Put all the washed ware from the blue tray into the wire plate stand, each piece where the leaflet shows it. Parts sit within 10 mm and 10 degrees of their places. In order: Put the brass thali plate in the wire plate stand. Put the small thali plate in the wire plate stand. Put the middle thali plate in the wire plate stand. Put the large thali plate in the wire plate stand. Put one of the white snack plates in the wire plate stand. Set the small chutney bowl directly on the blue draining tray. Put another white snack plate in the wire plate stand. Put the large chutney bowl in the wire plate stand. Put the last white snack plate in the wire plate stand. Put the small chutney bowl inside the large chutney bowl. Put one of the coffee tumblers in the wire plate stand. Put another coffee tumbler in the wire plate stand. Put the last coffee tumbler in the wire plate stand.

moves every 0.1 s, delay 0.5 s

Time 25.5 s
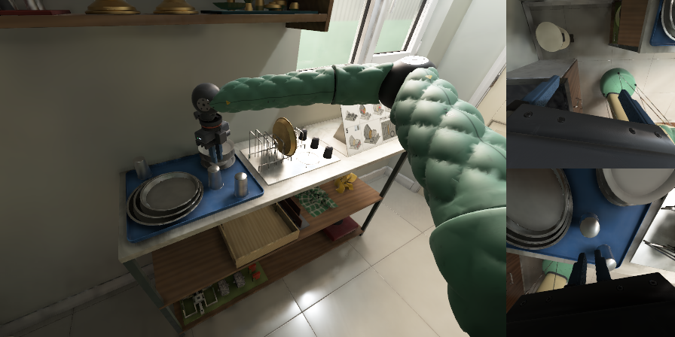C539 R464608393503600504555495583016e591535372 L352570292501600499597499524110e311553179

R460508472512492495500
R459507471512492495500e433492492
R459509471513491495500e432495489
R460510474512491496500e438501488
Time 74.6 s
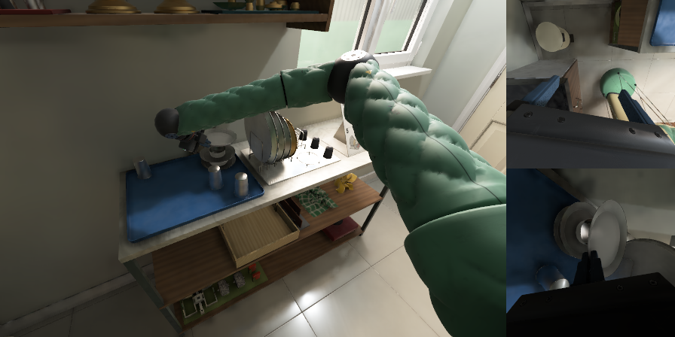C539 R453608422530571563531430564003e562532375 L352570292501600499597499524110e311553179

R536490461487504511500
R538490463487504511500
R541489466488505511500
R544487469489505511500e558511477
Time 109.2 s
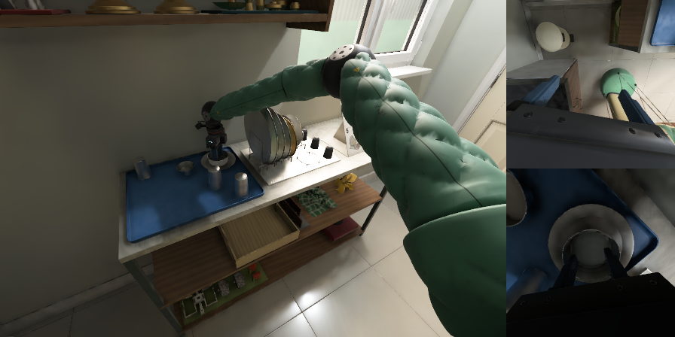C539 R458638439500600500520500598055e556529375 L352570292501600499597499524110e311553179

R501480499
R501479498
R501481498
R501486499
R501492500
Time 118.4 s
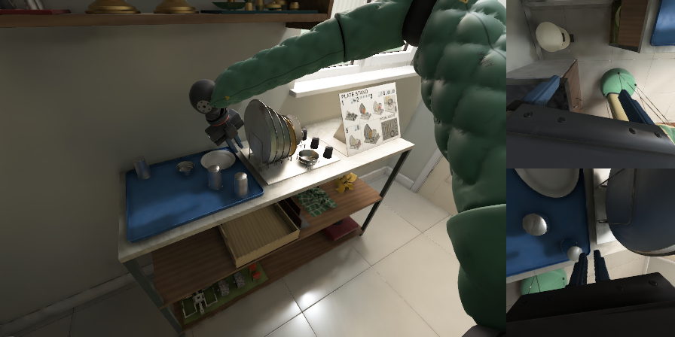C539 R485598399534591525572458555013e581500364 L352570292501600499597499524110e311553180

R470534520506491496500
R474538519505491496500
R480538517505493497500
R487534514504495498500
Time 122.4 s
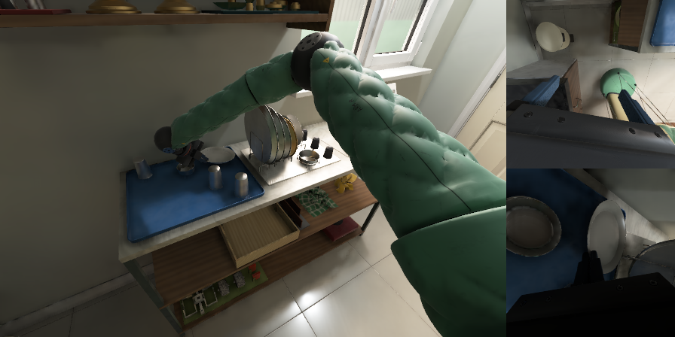C539 R448630426536577553543436564002e537523371 L353570292501600499597499524110e311553179

R532470471489501509500e550487497
R532472469489501510500e552492496
R533473467489501510500e555495494
R535474466488501510500e557499492
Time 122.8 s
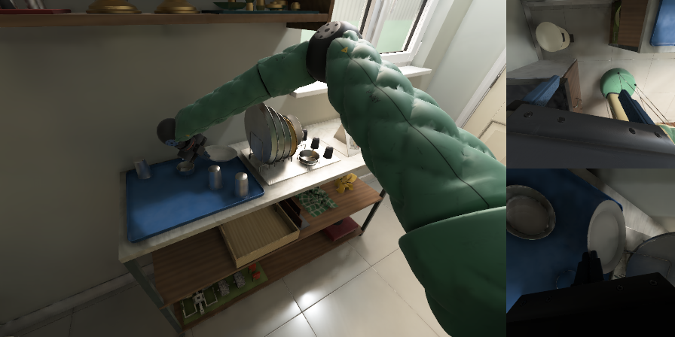C539 R452622421532581549546442567002e545519371 L353570292501600499597499524110e312553179

R535475467488501511500e557502490
R536475468489501511500
R537476469489501510500
R539477470489502511500
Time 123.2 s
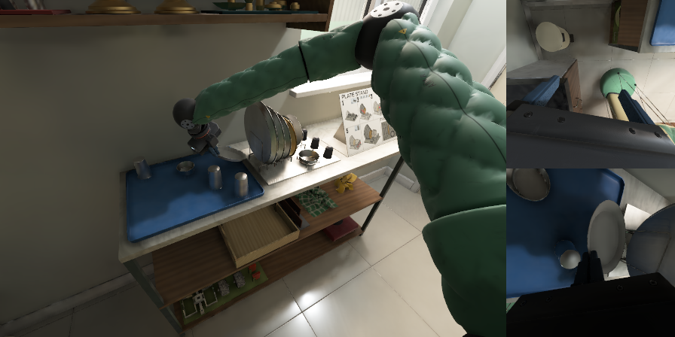C539 R465610408520592535554460574002e568511370 L352570292501600499597499524110e311553179

R540479471490502511500
R542481473490502510500e557512476
R544484474490503510500
R545488476491503510500
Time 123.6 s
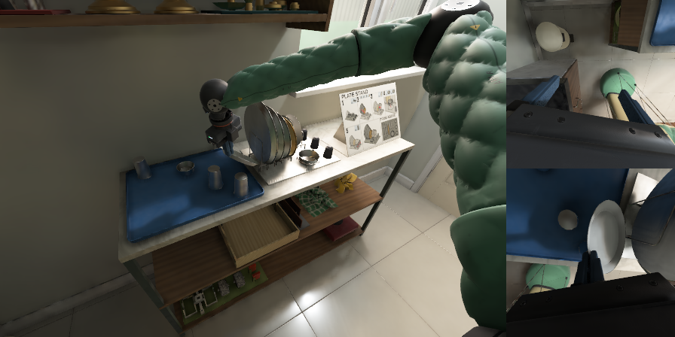C539 R479599394505598519559482578002e595510364 L352570292501600499597499524110e311553179

R546491479492504511500
R547492485493504510500e553524464
R549493490493504510500e550524461
R550493499494505510500e546525460
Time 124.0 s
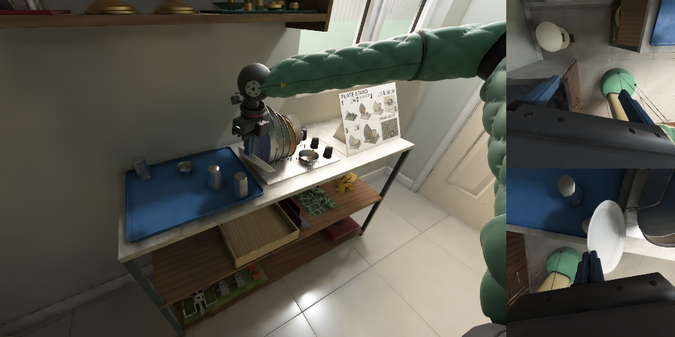C539 R494592383491599506562501578002e623514354 L352570292501600499597499524110e310553179

R550493509495505509500e538524463
R547493518496505507500e528520470
R543493524497505507500e520515476
R539493530499505506500
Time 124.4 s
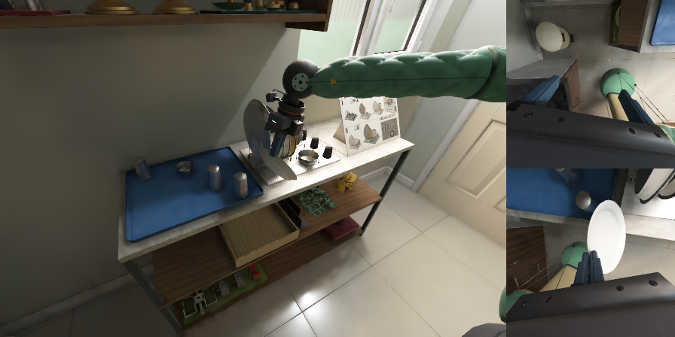C539 R515587375474596495565522573002e648524339 L351569292501600499597499524110e310553179

R538492535499506505500
R536494537499506504500
R535495539500505503500
R533496541501505503500
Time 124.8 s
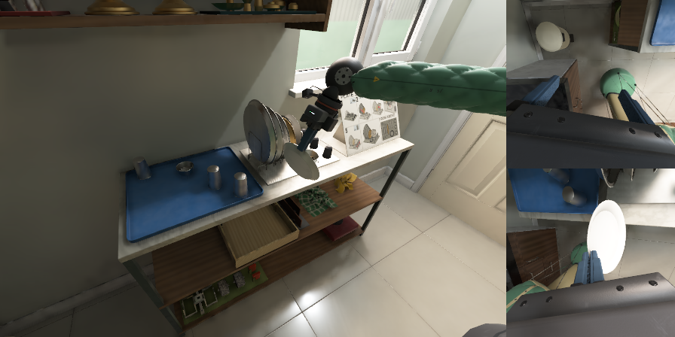C539 R533585379462592490567534567002e666534322 L351570293501600499597499524110e310553180

R530495542501505504500e496499506
R528494543501504504500
R526494543501504504500
R523495546500504506500
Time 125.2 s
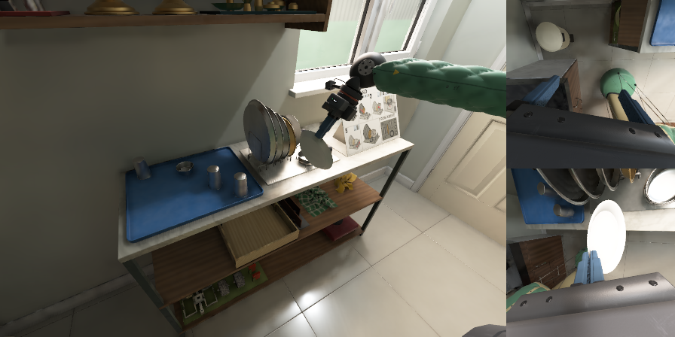C539 R552582396454588492569542559002e672539315 L351570293501600499597499524110e310553180

R518495546500503507500
R509494549500500509500e478498530
R499496550500498511500e472498536
R491500547501498511500
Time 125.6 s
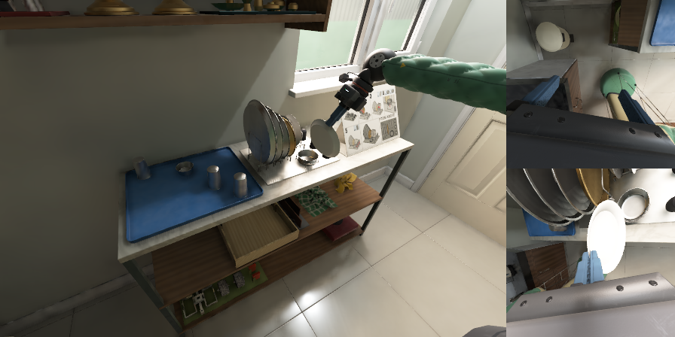C539 R564580415448585495570545555002e671540315 L351570293501600499597499524110e310553179

R487504540501498509500
R489507528500498506500
R493507518500499503500
R497504509
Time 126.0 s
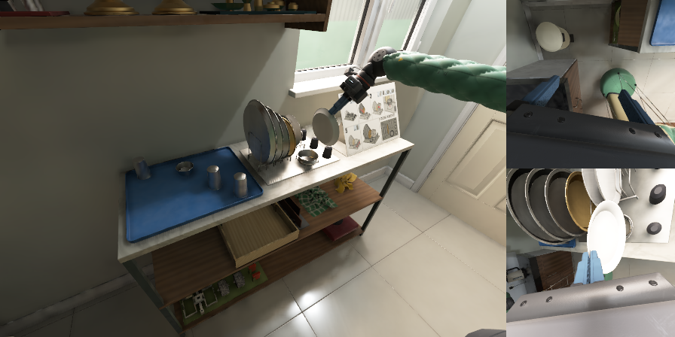C539 R570578436438578495565554553002e666540323 L351570293501600499597499524110e309553179

hold
hold
hold
hold
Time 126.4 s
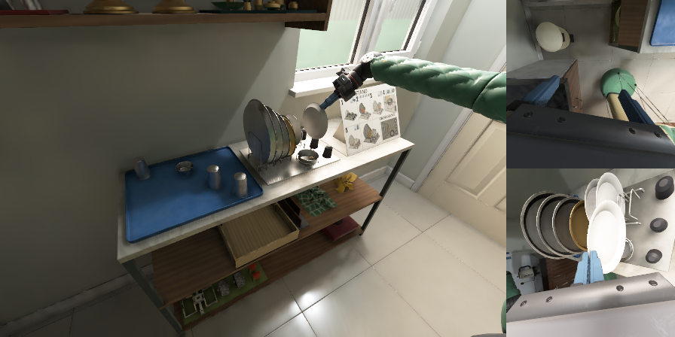C539 R566581451430571493556561555002e655542335 L351569292501600499597499524110e310553178

hold
R500499499
hold
hold
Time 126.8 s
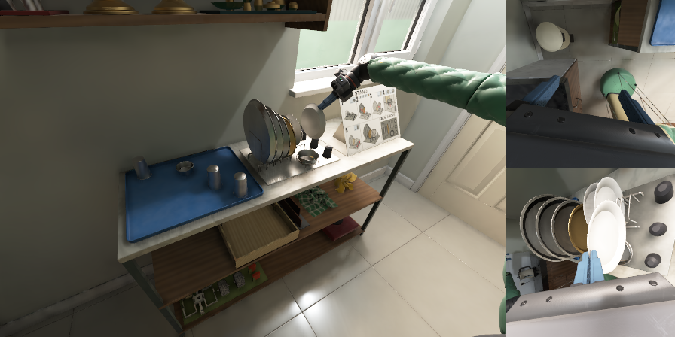C539 R565581453430571493556561555002e653542338 L351569292501600499597499524110e310553179

hold
R497502502500500501500
R493507507
R493509510500500501500
R493510510
R494510511
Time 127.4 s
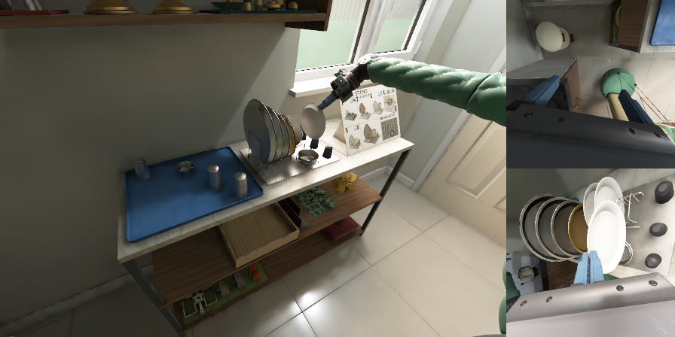C539 R565582453430571493556561555002e653542338 L351569292501600499597499524110e310553179

R493510513
R491512517e476503521
R489514521
R490513521
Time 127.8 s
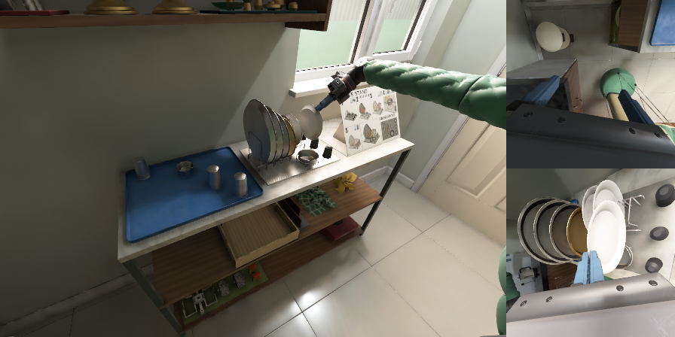C539 R563584456429570493555562555002e651544341 L351569292501600499597499524110e310553179

R492513517
R494510512
R496508506
R499507503
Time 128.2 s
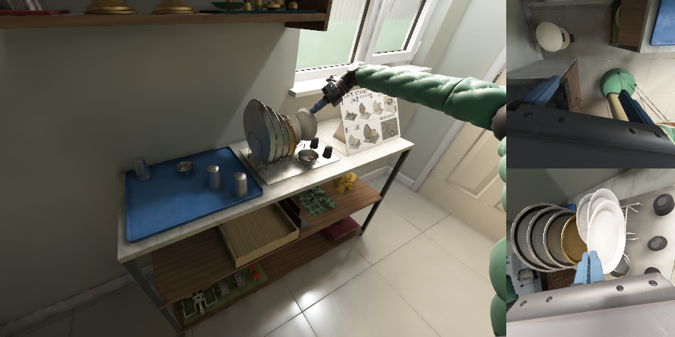C539 R560590462429570493555562555002e644545346 L351569292501600499597499524110e310553179

R500507502
hold
hold
hold
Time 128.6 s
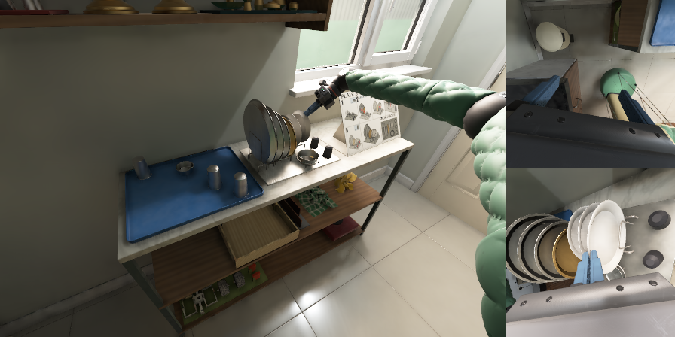C539 R556596470429570493555562555002e637548352 L351570292501600499597499524110e310553178

hold
hold
hold
hold
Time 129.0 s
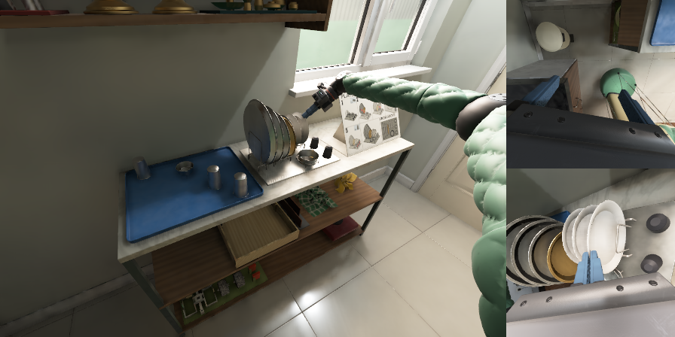C539 R555599472429570493555562555002e635549354 L351570292501600499597499524110e310553178

hold
R501499498
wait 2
R501498499
R501498499500500500514
R501498499500500500511
hold
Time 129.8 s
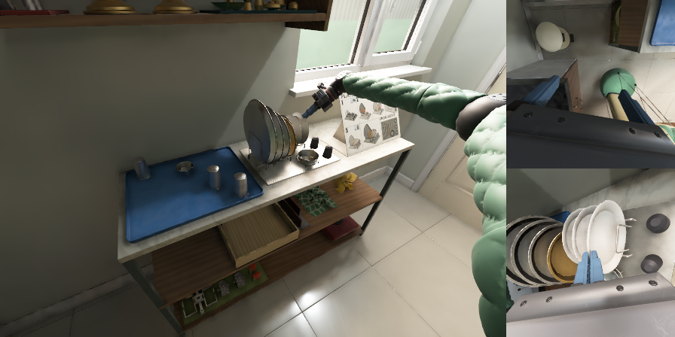C539 R555599472429570493556562555002e635549354 L351570292501600499597499524110e310553178

hold
R503495497
R507488494
R505482484500499498500
R497478470500497496500
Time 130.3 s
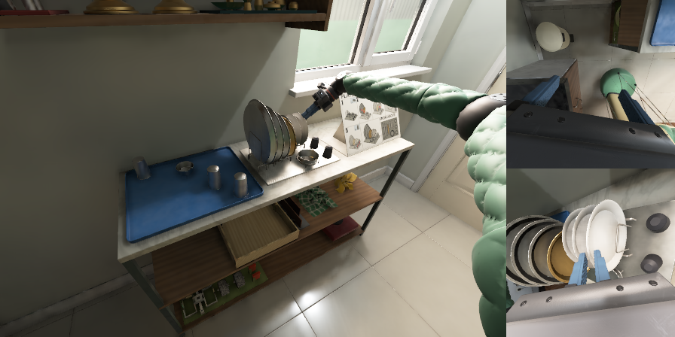C539 R555599472429570493556562555015e635549354 L351570292501600499597499524110e310553178

R489476458500496495500e516483486
R486477453500496495500e517483484
R484478452500496495500e515485485
R481480453500495494500
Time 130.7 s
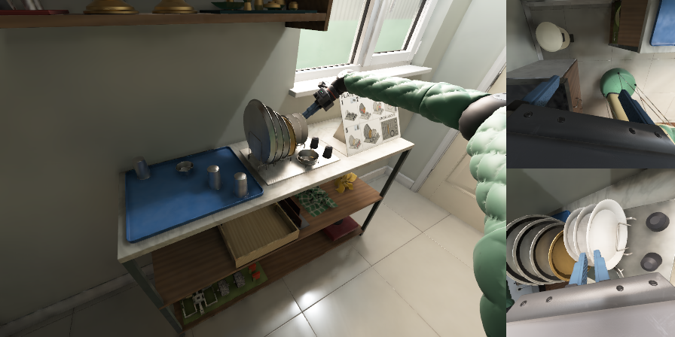C539 R556597471429570493556562555013e637548352 L351570292501600499597499524110e310553178

R478481452500495494500
R477482452500495494500
R476483453500494494516
R475485455500494494500e498487499
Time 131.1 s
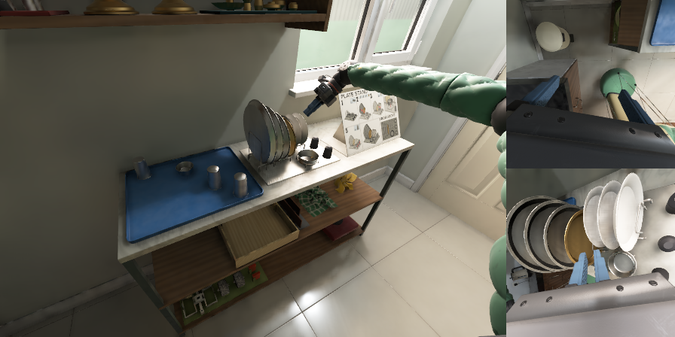C539 R552588455434574490557558558013e646542345 L351570292501600499597499524110e310553178

R472488456501494494500e495485501
R469490456501493494500
R466494457501493494500
R463497459501493494500
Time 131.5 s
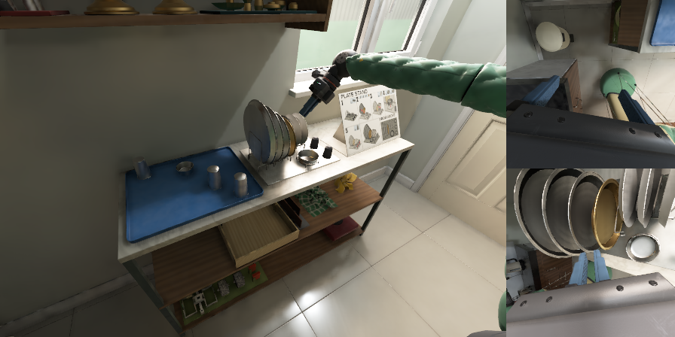C539 R543581434442580487558552562013e652536338 L351570292501600499597499524110e310553179

R462501465502493494500e477486517
R458504470503492494500e471484521
R455509476503491494500e463487527
R454513485503491494500e457489530
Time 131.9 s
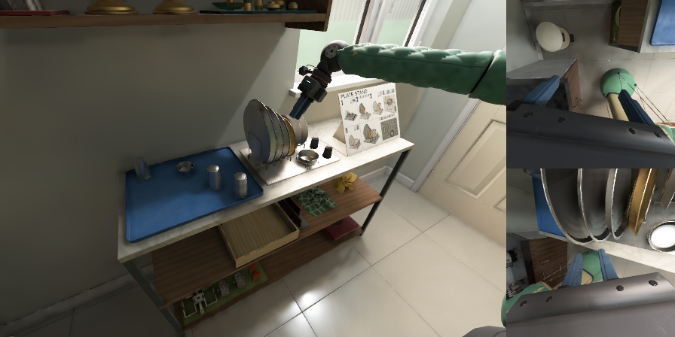C539 R531576416451585484557546568029e652530337 L351569292501600499597499524110e310553179

R453516494503492494500e451491532
R454520501503493494500e448495532
R455523508504493495500e446498531
R457523513504492496500
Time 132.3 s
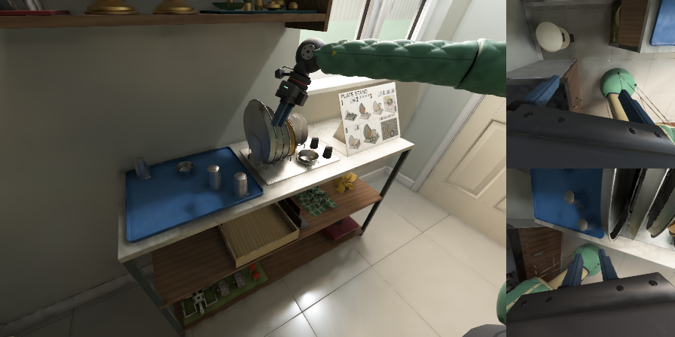C539 R514577400461590482553538576029e644524342 L351570292501600499597499524110e310553179

R458524516504492496500
R457525516505493495500
R456524516505493495500
R457523515505493496500e440507519
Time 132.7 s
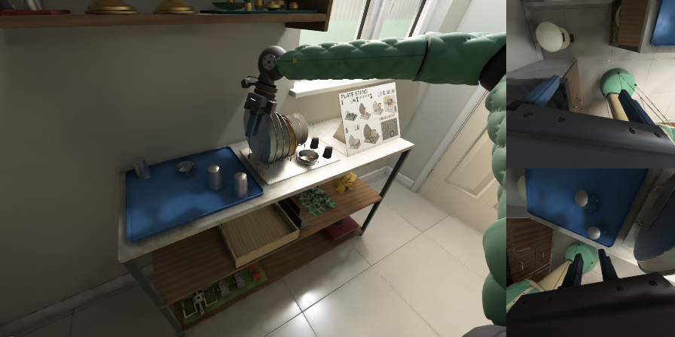C539 R493584397473594482546530584029e625519355 L351570292501600499597499524110e310553179

R458522515505493496500e441508516
R456522516505492496500e437512515
R456521518505492496500e437514512
R456523518505493497500e437516509
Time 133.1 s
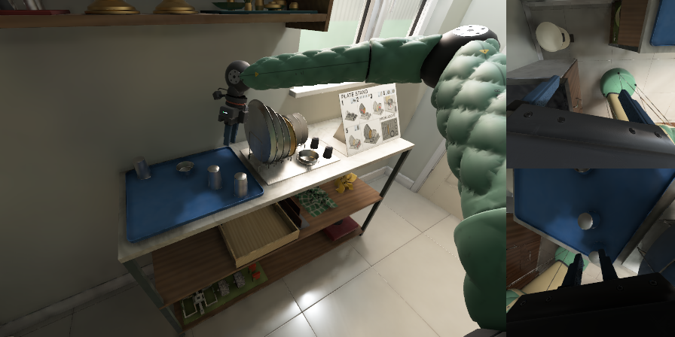C539 R474596403482597484538522590029e602520366 L352570292501600499597499524110e310553179

R458522518506493497500
R458522517506493497500
R461522515505493497500
R468523513504494497500
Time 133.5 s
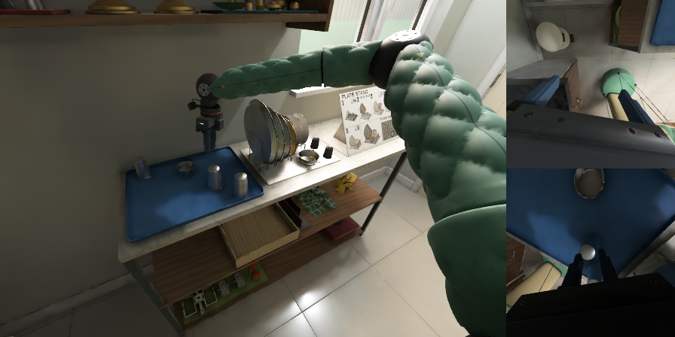C539 R455606410490599489529514595029e578523372 L352570292501600499597499524110e311553179

R478522510504496498500
R488520506
R496514503501499500500
hold
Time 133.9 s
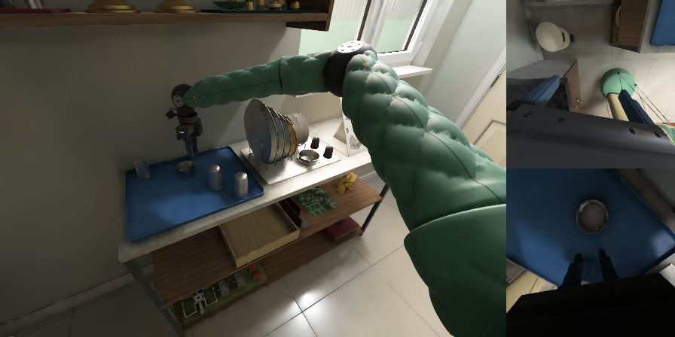C539 R435617417496600495518505598029e554529374 L352569292501600499597499524110e311553179

R501499500
hold
hold
R502506499
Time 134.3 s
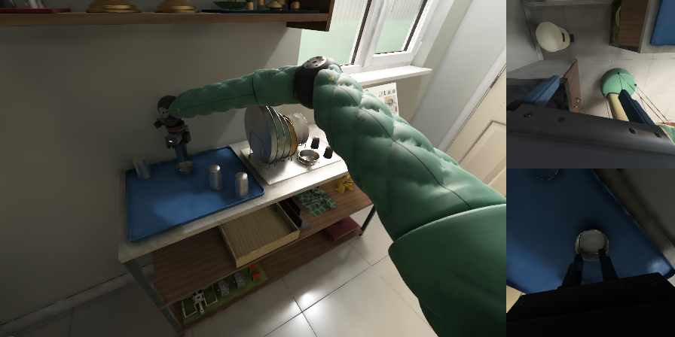C539 R425627421500600499512501599029e540536374 L353570292501600499597499524110e312553179

R503514498
R503517498
R502516499
R502513499
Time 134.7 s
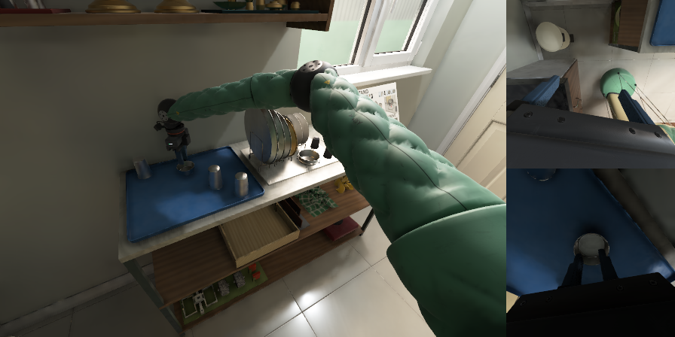C539 R424629422500600499512501599029e538537374 L353569292501600499597499524110e311553179

R502511499501500501512
R502506499
R502501499500500500500
R501498499
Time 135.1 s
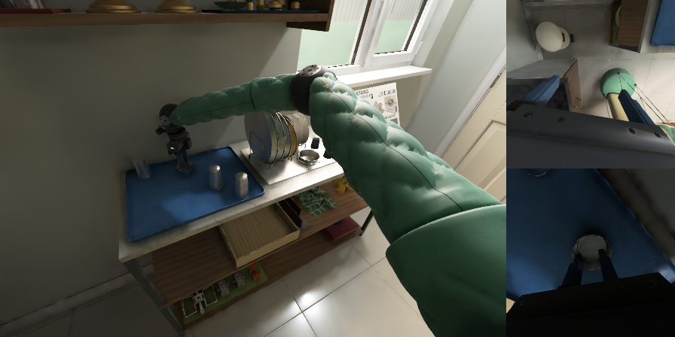C539 R424634421500600499512501599029e538540375 L353569292501600499597499524110e311553179

hold
R501492499
R502486499
R502480500
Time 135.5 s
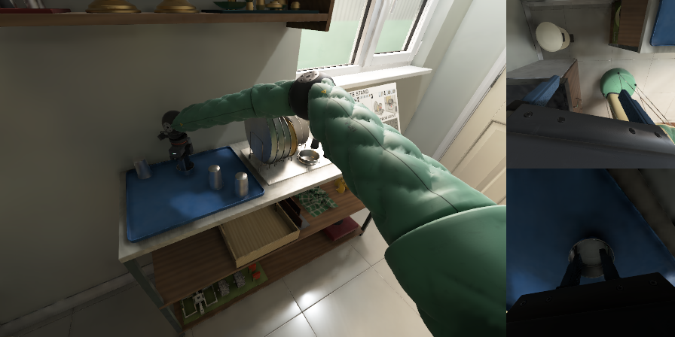C539 R425640421499600500512500599038e539543375 L353569292501600499597499524110e311553179

R502479499e494493498
R501481499
R500486500
R501494500
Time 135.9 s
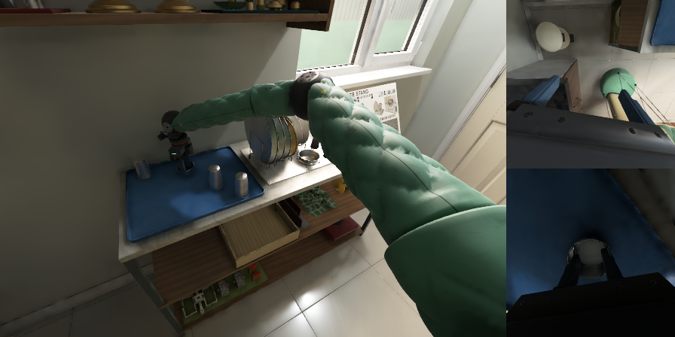C539 R425639421500600500512500599038e538543375 L353569292501600499597499524110e311553179

R501497499
hold
hold
R507490497500501500500
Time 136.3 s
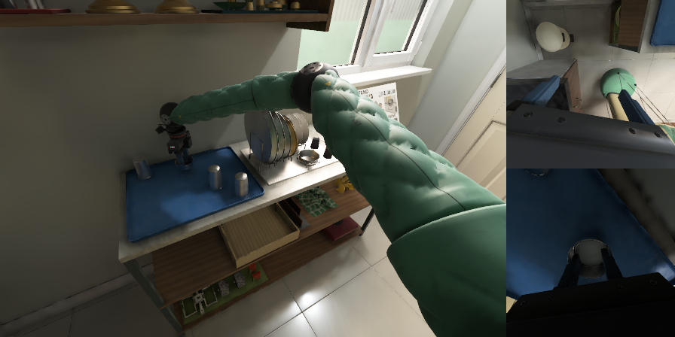C539 R425631421500600500512500599038e539537374 L353570292501600499597499524110e311553179

R514481494500503500500
R524475489500506500500
R532475485500508500500
R538473482500510501500
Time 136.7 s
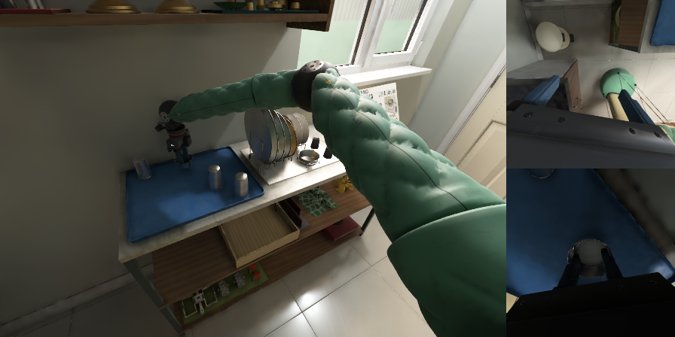C539 R425630421500600500512500599038e539537374 L353570292501600499597499524110e311553179

R540474480500511500500
R542474479500512500500e536479495
R543477478499513500500e537479493
R546479478499513500500
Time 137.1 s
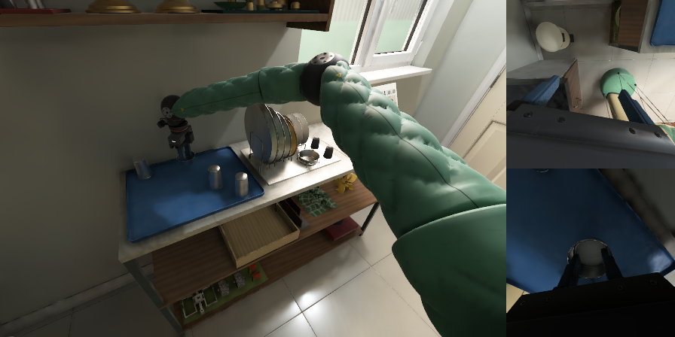C539 R430624419500600500516500599038e546532374 L353570292501600499597499524110e312553179

R547481478499512500500
R547483479499512500500
R548486480499512500500
R548489480499512499500e538490487
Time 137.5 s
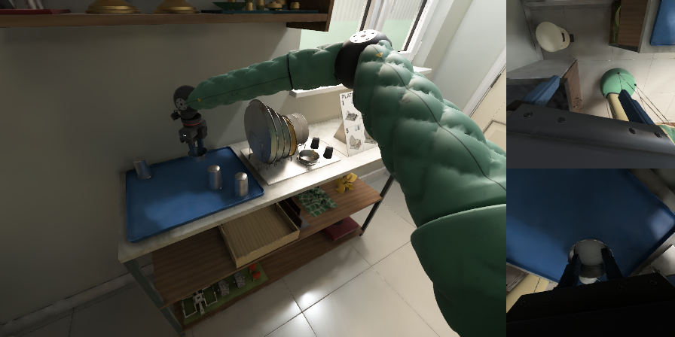C539 R446613412499600501532500595038e564521373 L352570292501600499597499524110e311553179

R549490479499512499500e539490485
R549491479500512500500e541493483
R550493479500512500500e543497482
R550494481499511500500e542500481
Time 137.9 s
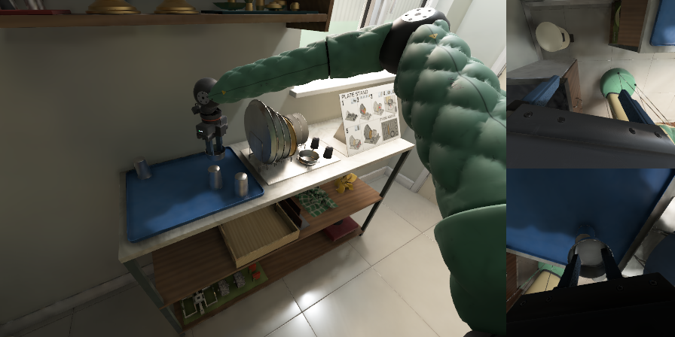C539 R466606403499600500549500587038e585513368 L352570292501600499597499524110e311553179

R551496485499512500500e541501480
R552498491499513500500e541504479
R552501496500513499500
R553503503500514499500
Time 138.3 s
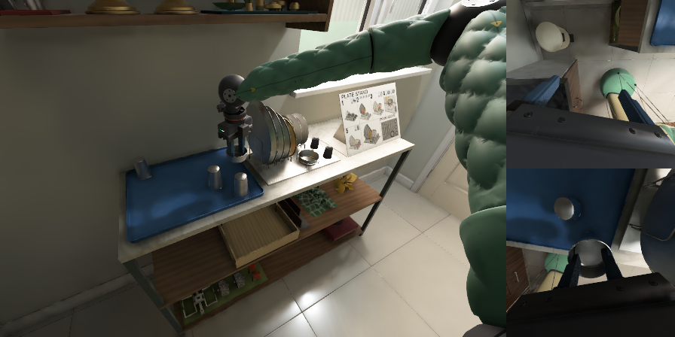C539 R486602395499600500564501577038e605508360 L352570292501600499597499524110e311553179

R552504508500513499500e535512480
R550505515500513500500e533521483
R546506521500513500500e528528488
R545509526500513499500
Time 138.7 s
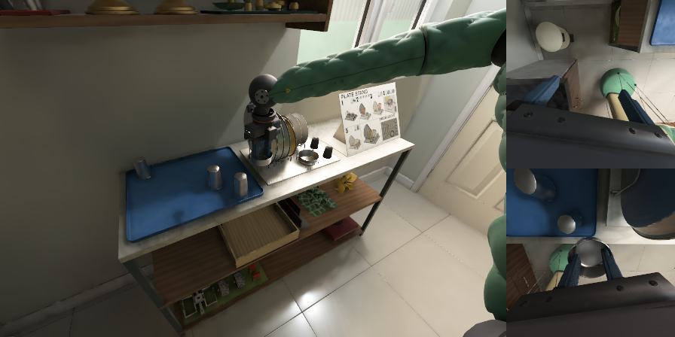C539 R507600389498600500576501564038e625508350 L352570292501600499597499524110e310553179

R542511530500512499500
R538512533500513499500
R533512535500514500500
R529514538500514500500e495506507
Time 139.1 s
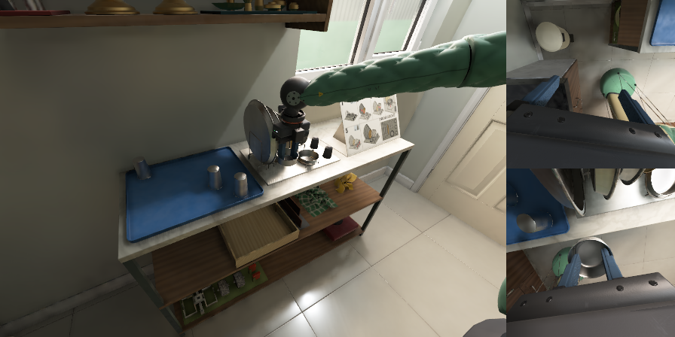C539 R527602392499600500587501550038e642514340 L351570292501600499597499524110e310553179

R526516541501515500500e492514512
R519517545501515499500e488522518
R513518546500515500500e480517523
R508518542501514500500
